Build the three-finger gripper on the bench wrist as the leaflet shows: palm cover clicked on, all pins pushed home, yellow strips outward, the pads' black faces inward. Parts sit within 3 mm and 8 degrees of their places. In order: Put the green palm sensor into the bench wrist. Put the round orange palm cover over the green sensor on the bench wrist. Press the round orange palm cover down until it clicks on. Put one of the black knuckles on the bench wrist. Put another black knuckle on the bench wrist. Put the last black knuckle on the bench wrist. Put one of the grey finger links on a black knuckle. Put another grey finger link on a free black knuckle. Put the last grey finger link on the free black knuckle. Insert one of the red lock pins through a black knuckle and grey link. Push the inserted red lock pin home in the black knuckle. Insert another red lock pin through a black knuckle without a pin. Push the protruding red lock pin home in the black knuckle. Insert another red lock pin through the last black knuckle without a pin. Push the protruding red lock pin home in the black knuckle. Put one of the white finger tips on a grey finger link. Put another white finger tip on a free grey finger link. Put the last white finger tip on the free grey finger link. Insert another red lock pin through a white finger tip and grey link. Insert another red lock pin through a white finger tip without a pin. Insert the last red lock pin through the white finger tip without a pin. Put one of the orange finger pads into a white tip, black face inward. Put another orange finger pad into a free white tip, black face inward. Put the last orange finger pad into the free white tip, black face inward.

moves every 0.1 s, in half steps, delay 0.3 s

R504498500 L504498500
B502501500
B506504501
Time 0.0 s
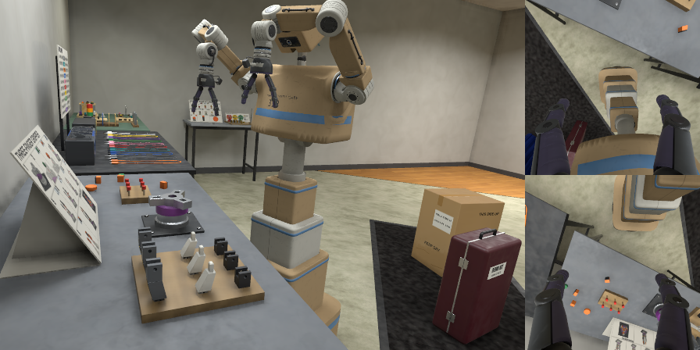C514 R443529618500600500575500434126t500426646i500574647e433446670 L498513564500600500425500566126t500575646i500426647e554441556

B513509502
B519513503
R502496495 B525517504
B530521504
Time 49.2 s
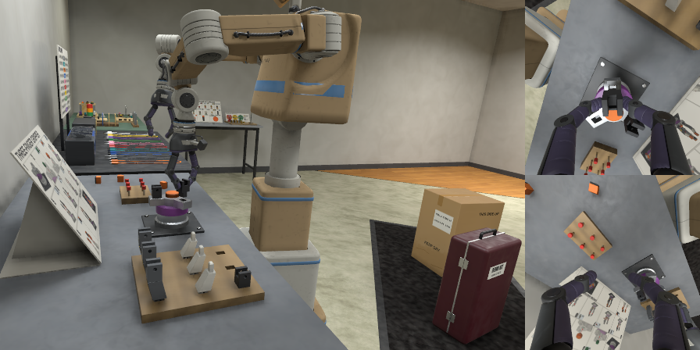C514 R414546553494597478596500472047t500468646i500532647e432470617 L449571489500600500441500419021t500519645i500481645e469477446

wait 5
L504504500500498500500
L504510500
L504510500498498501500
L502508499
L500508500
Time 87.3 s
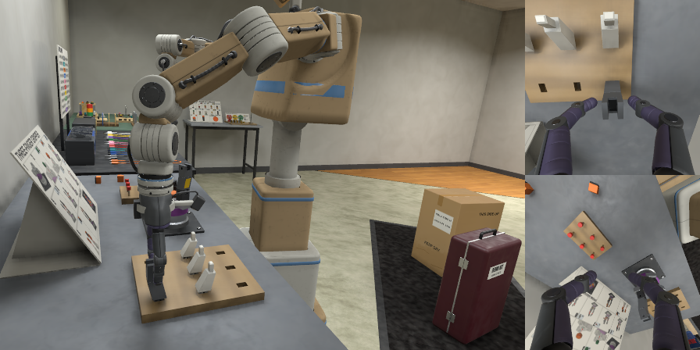C514 R415546552494597478596500472047t500468646i500532647e432470618 L457586394501600500541500409045t500531646i500469646e497481415

L501496504
hold
hold
L503496501t500494500i500505501
L502498499t500487500i500511501
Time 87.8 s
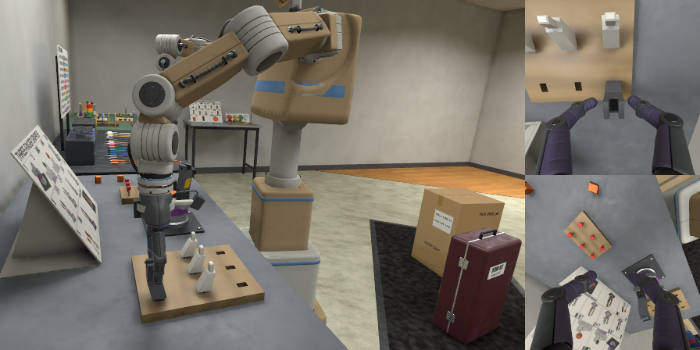C514 R415546552494597478596500472047t500468646i500532647e432470618 L457585395501600500541500409045t500531646i500469646e497481415

Lt500487499i500512500
Lt500494500i500512500
Lt500499500i500502500
Lt500488496i500516494
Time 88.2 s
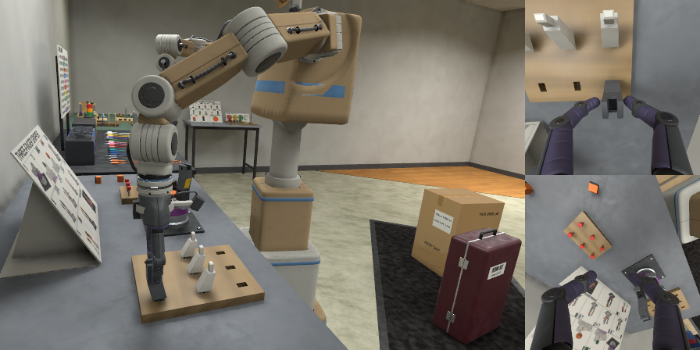C514 R415546552494597478596500472047t500468646i500532647e432470618 L457586394501600500541500409030t500522646i500476647e497481415

Lt500477490i500530485
L503494503t500472486i500537479
L503480503t500474487i500536480
L503466503501500502500t500474487i500537480
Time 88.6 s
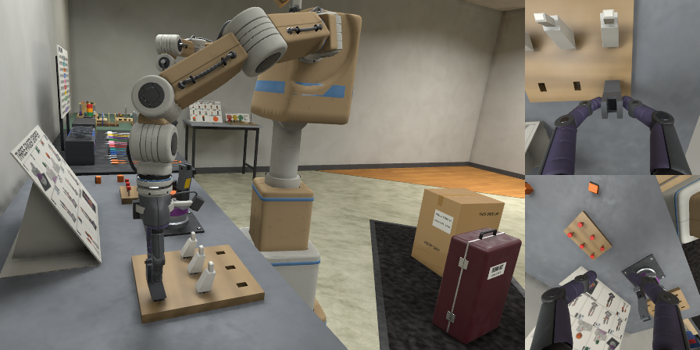C514 R415546552494597478596500472047t500468646i500532647e432470618 L457586394501600500541500409023t500519646i500480647e496481415

L503454507503506503500
L505442517507514506500t500474487
L508434546513528510500
L509430576519542514500
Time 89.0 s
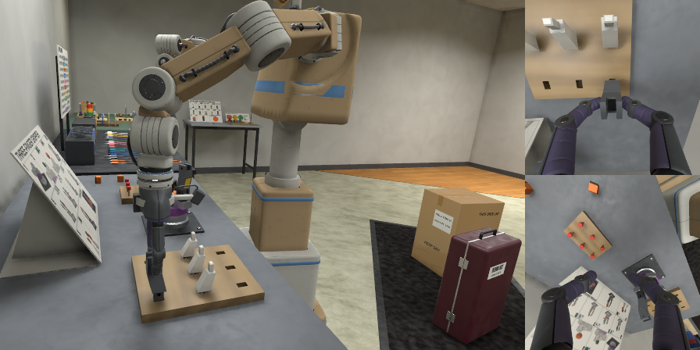C514 R415546552494597478596500472047t500468646i500532647e432470618 L457581394500600501540501409021t500518646i500480646e498479414

L500430597518554519500
L491432607514560520500
L486434611508564520500
L481434615504566522500
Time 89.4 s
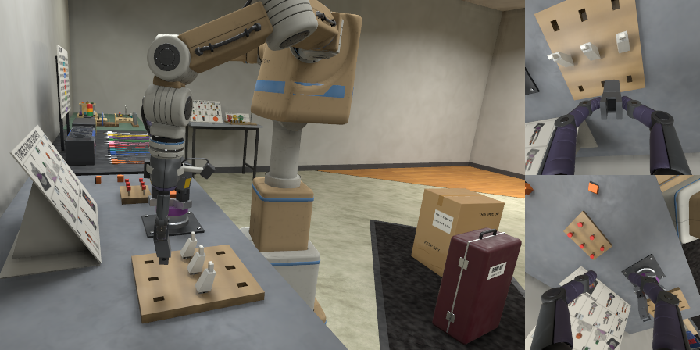C514 R415546552494597478596500472047t500468646i500532647e432470618 L457568406492599511516512402021t500518645i500480647e509470408

L478438612498568518500e476474510
L474442609495566515500e452468519
L470444615490566513500e437466525
L467446618487566511500e419462541
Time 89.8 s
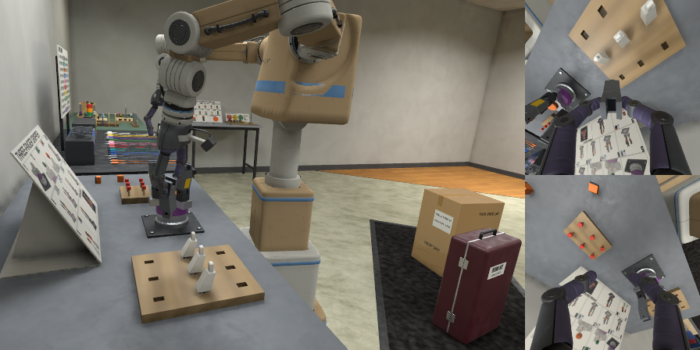C514 R415546553494597478596500472047t500468646i500532647e432470618 L453554430485597521467515407021t500518645i500480647e515465405

L467452618486562508500
L467456618484558504500
L469462624484558502500
L470470626485554500500
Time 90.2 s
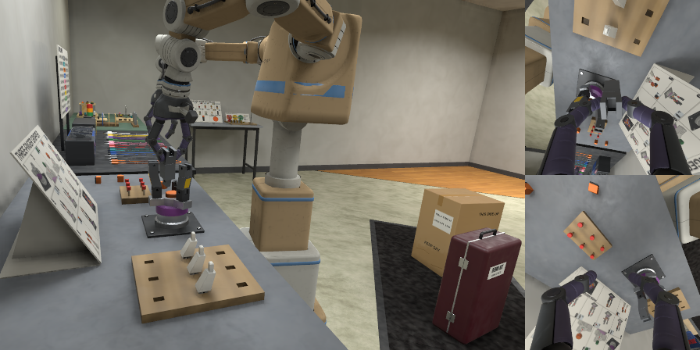C514 R414546553494597478596500472047t500468646i500532647e432470618 L447543454486597520426503433021t500518645i500480647e502457411

L475480628486550497500
L486496628486546497500e421480632
L496522620486542497500
L504546604488536496500
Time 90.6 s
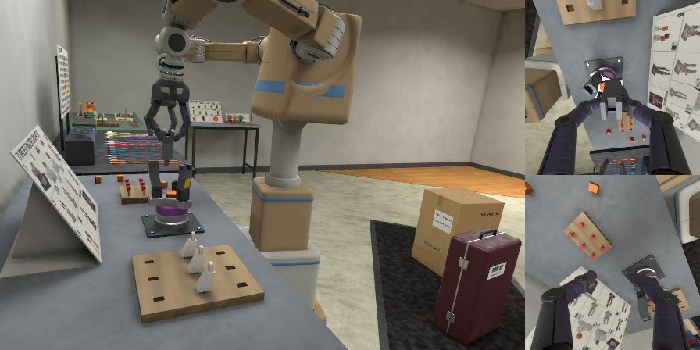C514 R414546552494597478596500472047t500468646i500532647e432470617 L440536481492599512405496470021t500518645i500480647e481449430

L511564577490530497500
L514566542493522498500
L510552515496514500500i500538479
L507530502498506501500
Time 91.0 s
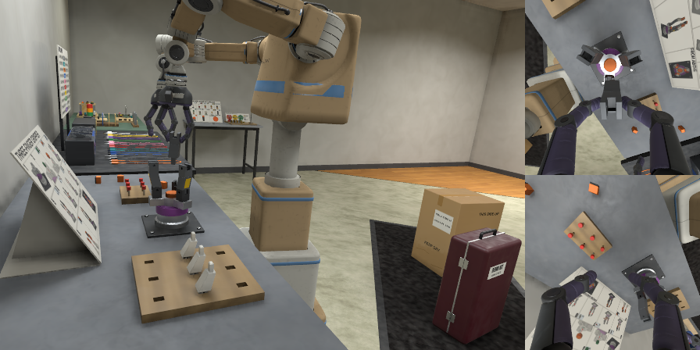C514 R414546553494597478596500472047t500468646i500532647e432470617 L439543506498600503400498500021t500518645i500480647e467449458

L506512498500502500500
L504502499
hold
hold
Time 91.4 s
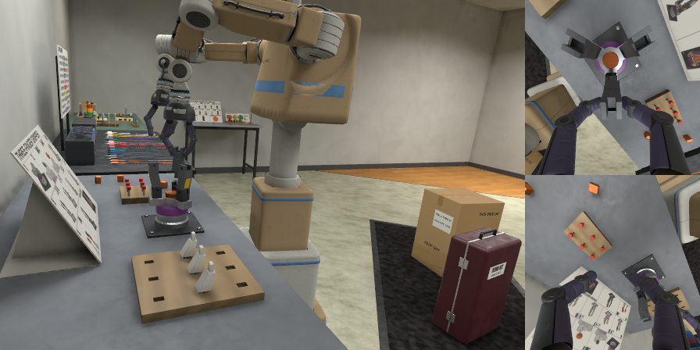C514 R414546553494597478596500472047t500468646i500532647e432470617 L441553509500600500400500509021t500518645i500480646e464456467

hold
hold
L503498497
L504498494
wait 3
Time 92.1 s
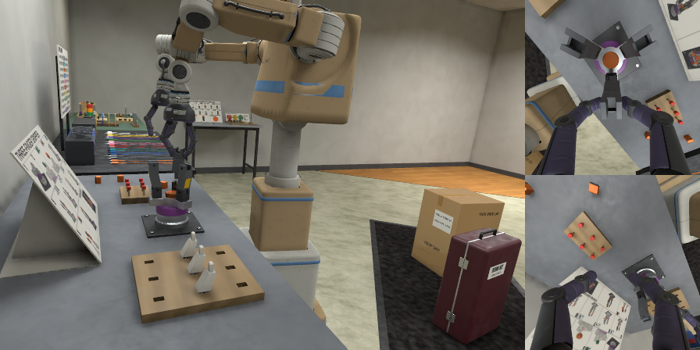C514 R414546553494597478596500472047t500468646i500532647e432470618 L441553509500600500400500509021t500518645i500480646e463457467

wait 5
L504504499499502498500
L504508499498504494500
L504508499
L504508499
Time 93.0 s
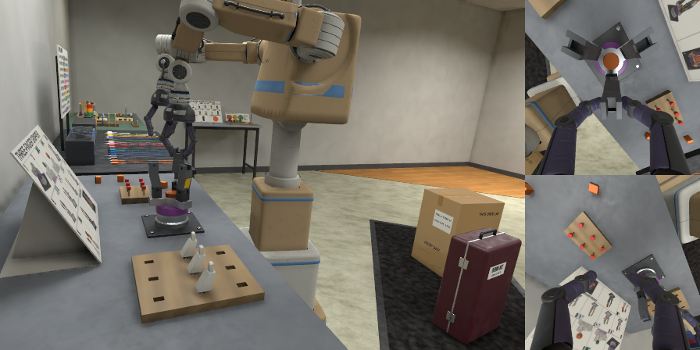C514 R414546553494597478596500472047t500468646i500532647e432470618 L441554509500600500400500510021t500518645i500480646e464457466

L504508499
L504506499
L504504499
hold
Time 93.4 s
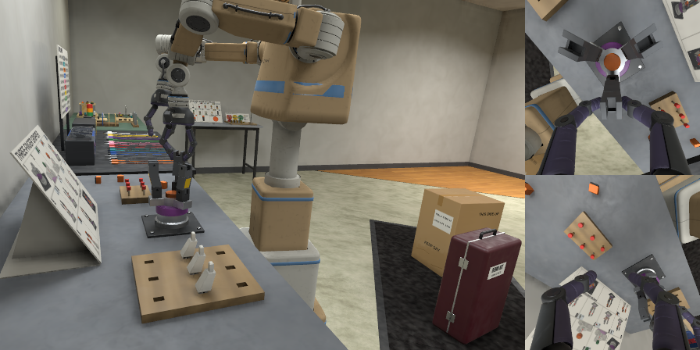C514 R414546553494597478596500472047t500468646i500532647e432470617 L441556508502600499401502511021t500518645i500480646e463459468

hold
hold
hold
L504502499
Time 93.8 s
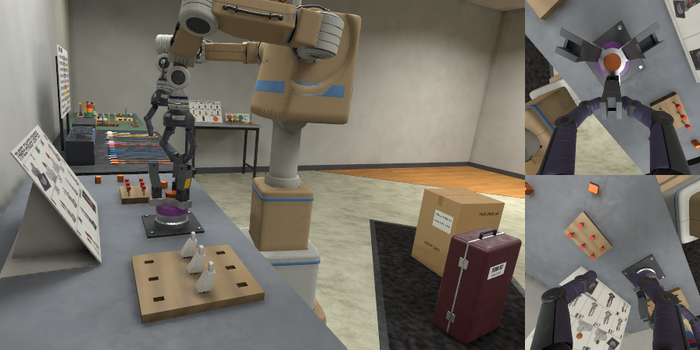C514 R414546553494597478596500472047t500468646i500532647e432470618 L441557508502600499401502511021t500518645i500480646e463460468

L504510500503500501500
L503514501
L504512499500500500500
L504508499
L502506499
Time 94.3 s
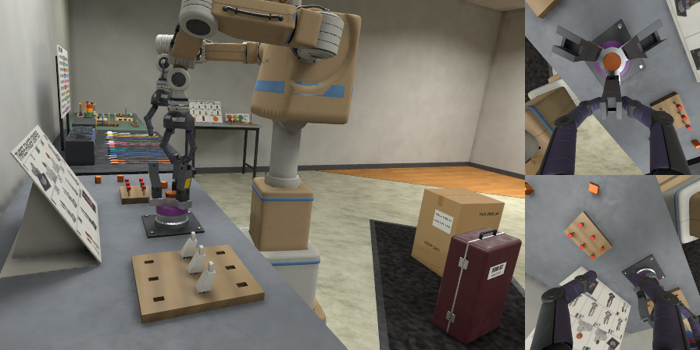C514 R414546553494597478596500472047t500468646i500532647e432470618 L441559509502600500401502511021t500518645i500480646e463461468

hold
hold
hold
Lt500486495i500521492
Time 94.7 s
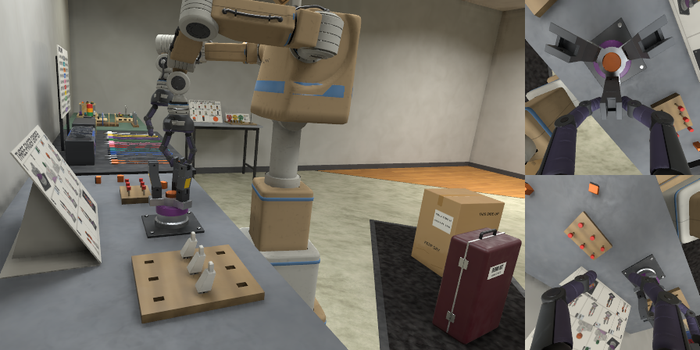C514 R414546553494597478596500472047t500468646i500532647e432470618 L441561509502600500401502511021t500518645i500480646e463462468

Lt500501500i500501500
Lt500502500i500498500
L504500499t500504500i500496500
Lt500510500i500491500
Lt500512500i500490500
Lt500508500i500494500
Lt500502500
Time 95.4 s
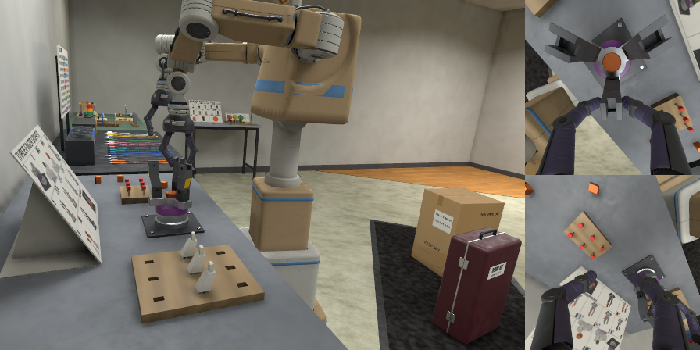C514 R414546553494597478596500472047t500468646i500532647e432470617 L441561508502600500401502511027t500521646i500477647e463462468

L504488499
L504474499
L504458499
L504440499
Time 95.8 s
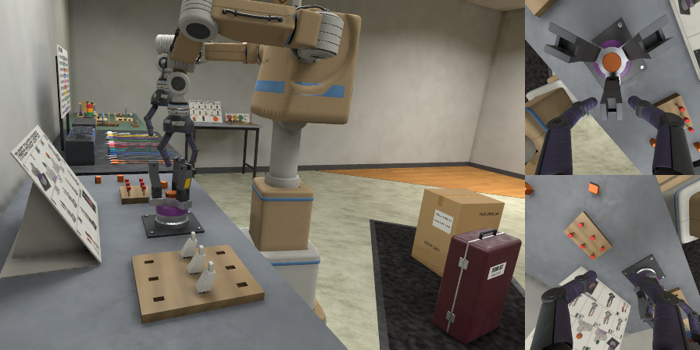C514 R414546553494597478596500472047t500468646i500532647e432470617 L441561508502600500401502511046t500532646i500469647e463463468

L504438499
L504456499
L504476499
hold
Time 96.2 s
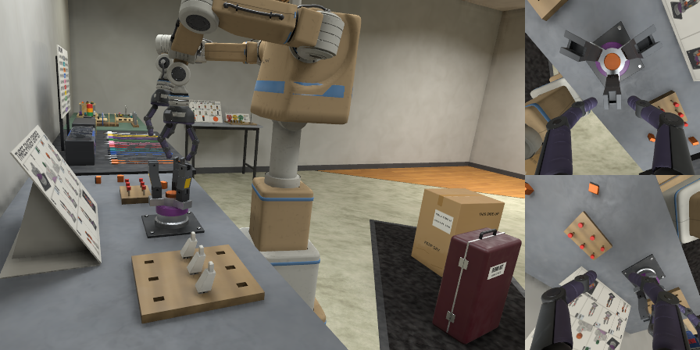C514 R414546553494597478596500472047t500468646i500532647e432470618 L441553508502600500401502511045t500531646i500469647e464457467

hold
hold
B501496497
B504486490
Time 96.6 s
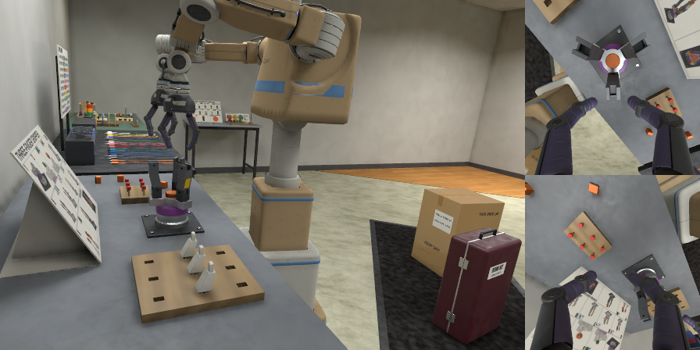C514 R414546553494597478596500472047t500468646i500532647e432470618 L441547508502600500401502511045t500531646i500469647e464453466

L501496504 B508472481
B511459473
B512451468
B514446465
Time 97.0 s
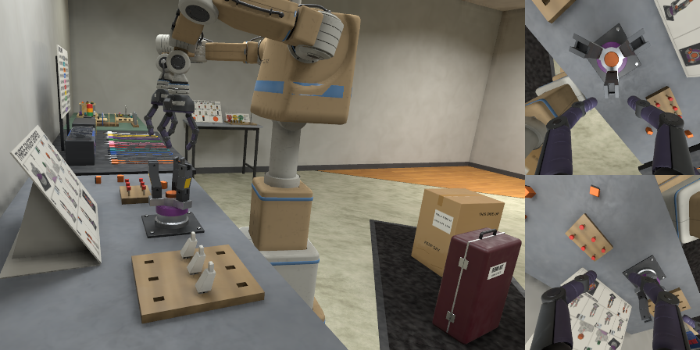C514 R414546555493597479596500471047t500468646i500532647e432470621 L440547511502600500401502513045t500531646i500469647e462453469

B514448465
B512453469
B509463476
B506476484
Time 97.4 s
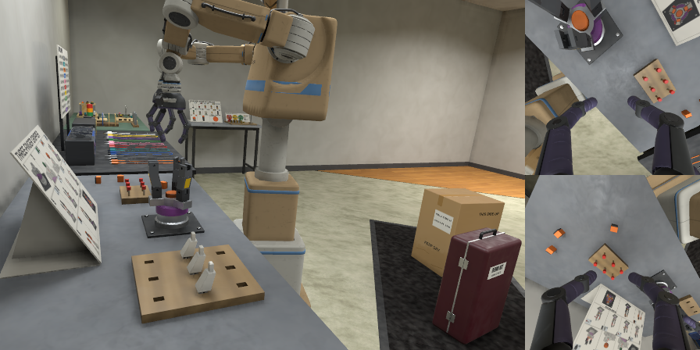C514 R405546587492597479593500462047t500468646i500532647e431470649 L427547539502600499402502522045t500531646i500469647e446453495

hold
hold
hold
hold
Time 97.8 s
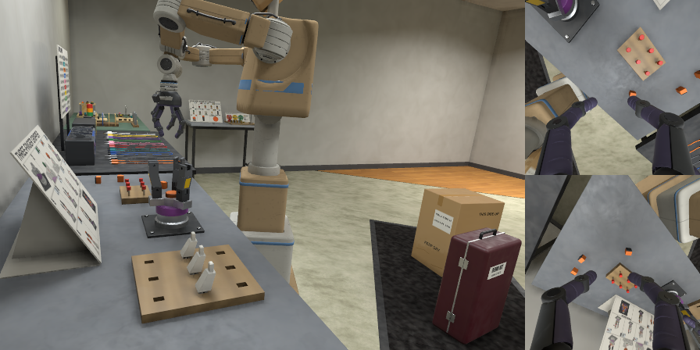C514 R402546610490597479590500456047t500468646i500532647e431470669 L420547562502600499404502529045t500531646i500469647e435453514

hold
hold
hold
hold
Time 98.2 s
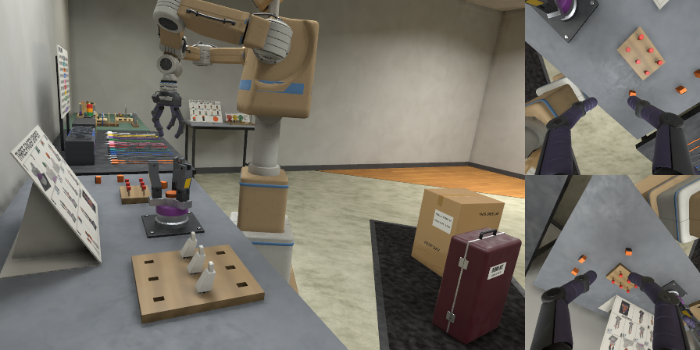C514 R402546609490597480590500455047t500468646i500532647e431470670 L420547561502600500404502529045t500531646i500469647e435453516

L493508488502510506500t500498501i500503500
L479518480505520513500t500490501i500505500
L464530465509536522500t500495500i500506500
L457540450511552532500t500494500i500506500
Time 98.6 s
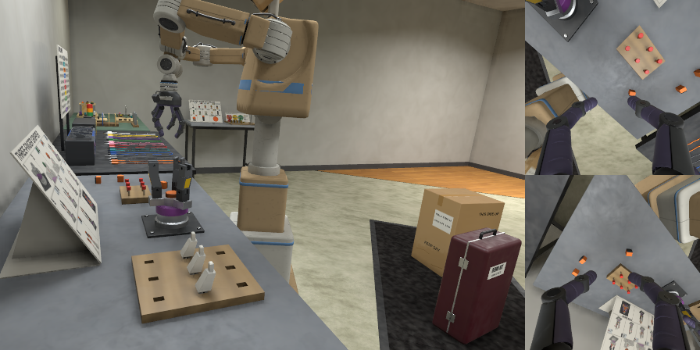C514 R402546610490597479589500455047t500468646i500532647e431470670 L420547562502600499404502529045t500531646i500469647e435453516

L456540442509560539500i500506500
L460534443505558541500t500496499i500504499
L469534448499554541500t500491497i500512496
L475538454494552543500t500499500i500501500e516554427
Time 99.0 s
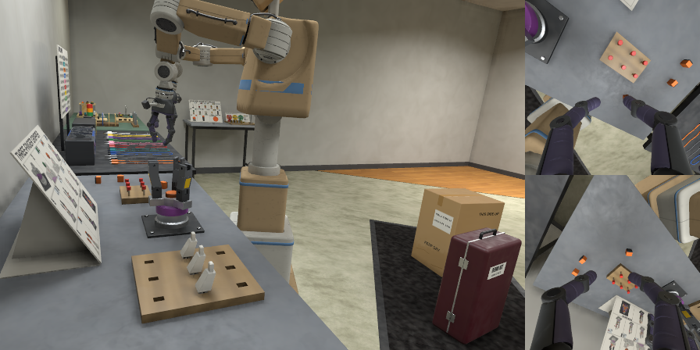C514 R402546610490597479590500455047t500468646i500532647e431470670 L412554555487599506416485553032t500524646i500475647e435456506

L482544466490546545500t500502501e521580427
L490554474483540545500e524594445
L500562489473534547500e519600482
L510570504463526549500e513610516
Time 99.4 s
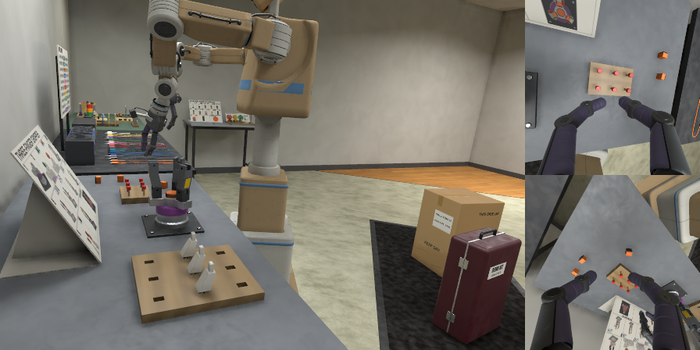C514 R402546610490597480590500455047t500468646i500532647e431470670 L404562544463591517453466581017t500517645i500484645e437463489

L517574515455512544500e509618561
L520572522453500538500e509614593
L518552523462496528500
L512530515476494516500
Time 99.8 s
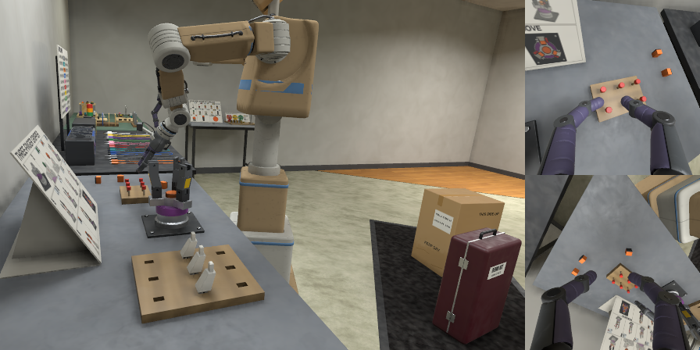C514 R402546610490597480590500455047t500468646i500532647e431470670 L402576541438577514487473595025t500521646i500480647e441484485

L507514506488496507500
hold
hold
hold
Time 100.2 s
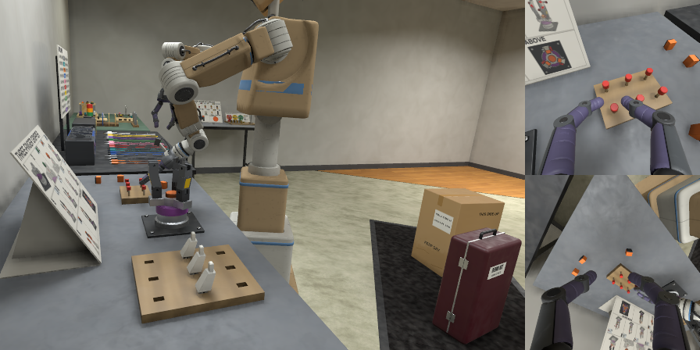C514 R402546610490597480590500455047t500468646i500532647e431470670 L404588544424565493489498599025t500521646i500479647e444503500

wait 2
L503496501
L503496503
L503498501
hold
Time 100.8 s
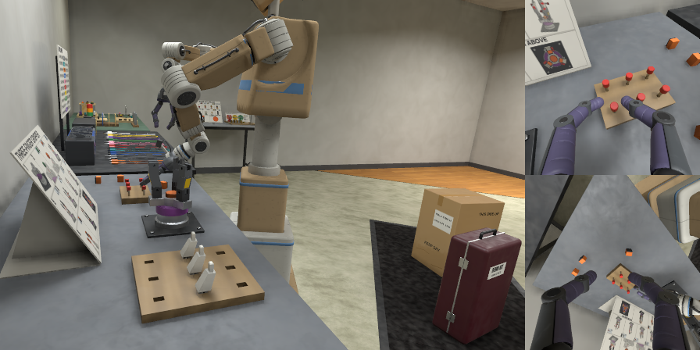C514 R402546610490597480590500455047t500468646i500532647e431470670 L404588544423564491488499599025t500521646i500479647e445505501

hold
hold
L503508501500498500500
L503518503
L503518503
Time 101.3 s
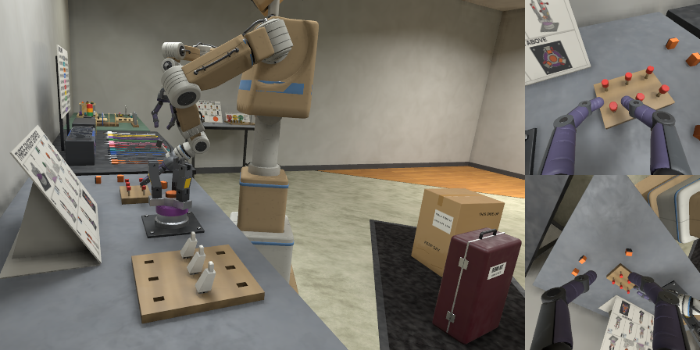C514 R402546610490597480590500455047t500468646i500532647e431470670 L404588545423564491488499599025t500521646i500479647e445505501

L502514499
hold
hold
hold
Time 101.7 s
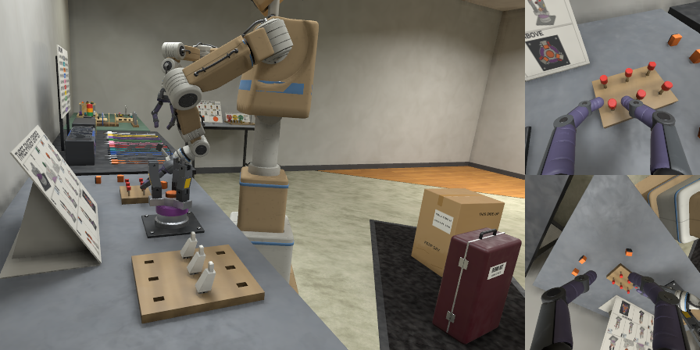C514 R402546610490597480590500455047t500468646i500532647e431470670 L404592545424564491487500599025t500521646i500479647e445506504

hold
L504498500t500494500i500505500
hold
Lt500494500i500505500
Lt500494500i500505500
Lt500495500i500505500
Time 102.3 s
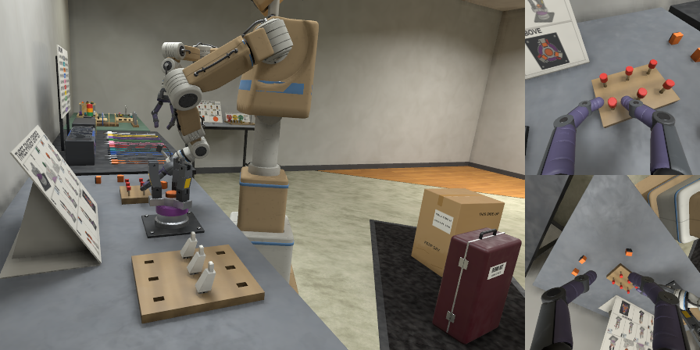C514 R402546610490597480590500455047t500468646i500532647e431470670 L405593545424564491487499599023t500520646i500480647e445506505

Li500502500
Lt500497498i500506497
L502496499t500495497i500510496
L500484500i500509496
